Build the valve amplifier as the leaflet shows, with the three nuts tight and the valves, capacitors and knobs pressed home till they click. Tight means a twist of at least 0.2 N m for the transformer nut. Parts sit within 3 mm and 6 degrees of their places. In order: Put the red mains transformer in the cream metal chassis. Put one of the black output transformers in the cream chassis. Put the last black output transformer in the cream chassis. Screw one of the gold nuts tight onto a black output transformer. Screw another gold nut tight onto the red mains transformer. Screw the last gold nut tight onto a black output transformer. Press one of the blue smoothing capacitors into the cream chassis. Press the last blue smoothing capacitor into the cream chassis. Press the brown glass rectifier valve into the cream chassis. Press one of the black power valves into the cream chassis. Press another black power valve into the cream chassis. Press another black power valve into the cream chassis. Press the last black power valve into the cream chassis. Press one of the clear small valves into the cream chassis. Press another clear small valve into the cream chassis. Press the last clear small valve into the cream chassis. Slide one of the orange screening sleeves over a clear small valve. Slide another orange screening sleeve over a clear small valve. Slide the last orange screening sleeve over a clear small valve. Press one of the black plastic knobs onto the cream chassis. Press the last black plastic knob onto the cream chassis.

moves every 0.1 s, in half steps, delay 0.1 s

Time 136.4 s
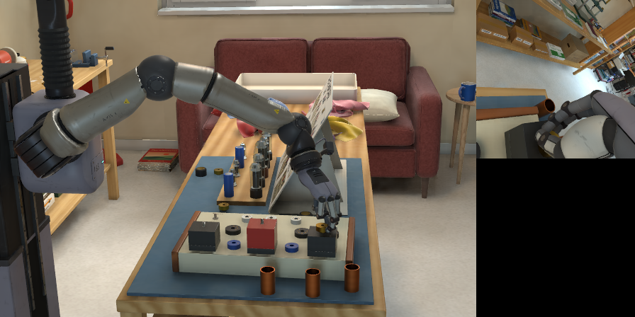C518 R539650599498600499547500412006t520535602i519549604m506556606r491535549e457576616

Rt489479502i500508500m499506499
Rt494490500m500502500
R500500500t499498500
Rt501502500
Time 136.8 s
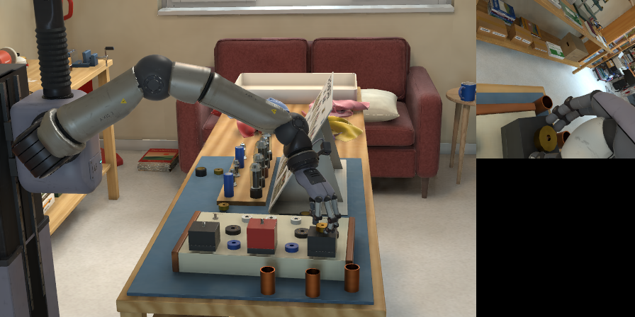C518 R538650598497600498547500412037t511514604i520563605m505563605r491534555e457576616

R497498503500498500500
R497498503500492500500
R497498503500464500500
R499498503500432500500
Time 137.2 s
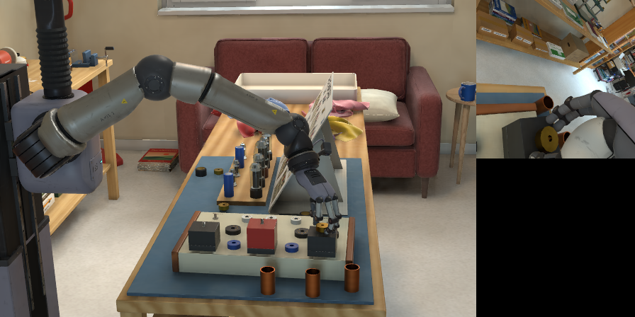C518 R538651598497600498548500412035t512515604i520563605m506563605r491534555e457576616

R498498501500410500500
R496498501499408498500e467478420
R496498501499434498500
R499496503
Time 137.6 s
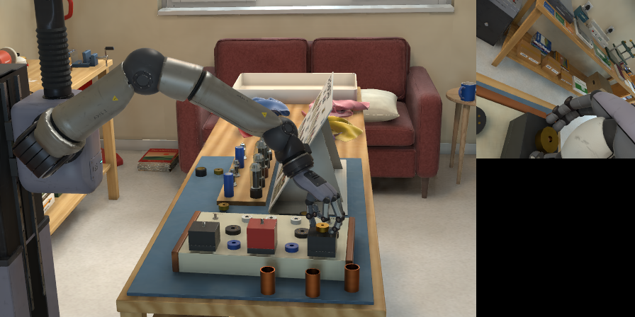C518 R538651598498600497582500442035t512515604i520563605m506563605r491534555e452571607

hold
R499498504500498500500
R499498503
hold
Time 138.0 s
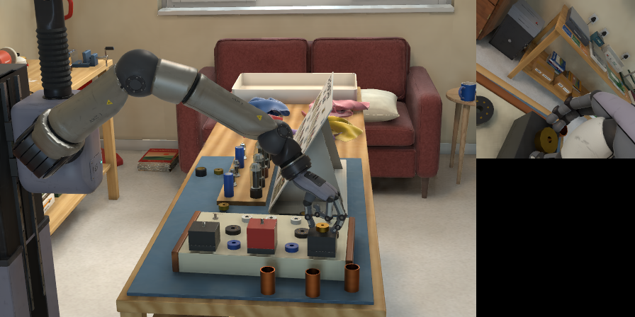C518 R539651599499600497589499455035t512515604i520563605m506563605r491534555e451570603

Rt500504500i500497500m500496500
Rt500511500i500489500m500490500
R496500501500502500500t501508499i500497500m499497499
Rt500501500i500499500m500498500
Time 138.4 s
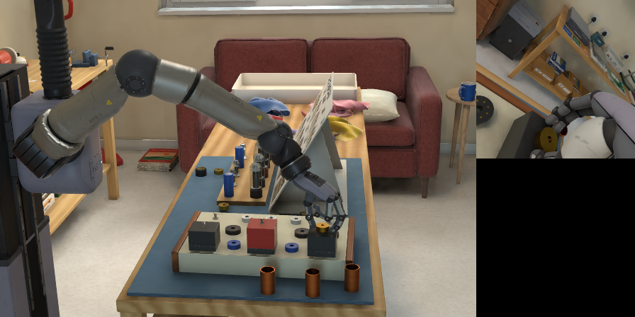C518 R539651598499600497589500455027t512519604i520559605m506558605r491534555e451570602

R498500501500506500500t500501500i500499500m500499500
R498498501500524500500t501514496i499491498m500492498r500500499
R499498503500542500500t502524492i499487496m499488495r500500497
R499498503500556500500t502524491m499488495
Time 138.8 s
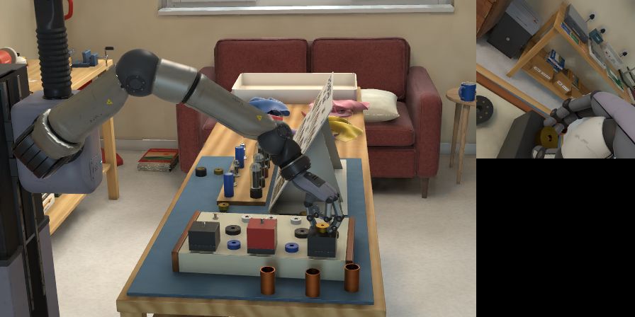C518 R538651598499600497587500451020t513522604i519555605m505556605r491534555e451570604

R498498501500562500500t503524491i499489497m499487495
R497498499500564500500t506527489i498488496m499485494r500500498
R497498499498564501500t508530487i498488496m499483493r500500498
R497498499498564501500t510532485i497487495m499481491r500500498
